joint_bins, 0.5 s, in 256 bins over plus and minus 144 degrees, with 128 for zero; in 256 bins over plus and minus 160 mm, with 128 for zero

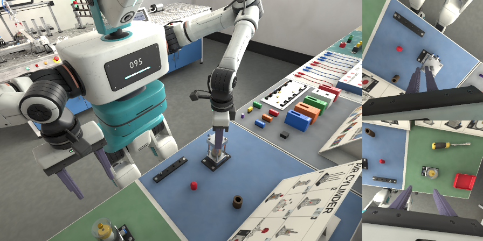R joints 139 73 -121 134 -69 92 63, 305 -288 233, 0 0 -100, -8 -100 0, 71. L joints 116 28 -122 111 -73 65 110, 404 113 134, 0 0 -100, -60 80 0, 16. Torso joints 334. Base. Camera 696 -318 684, -57 51 -65, 71 70 -7

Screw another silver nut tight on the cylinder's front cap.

128 128 128 128 128 128 128 142 130 127 125 128 130 126 152 32 128 128 128 128
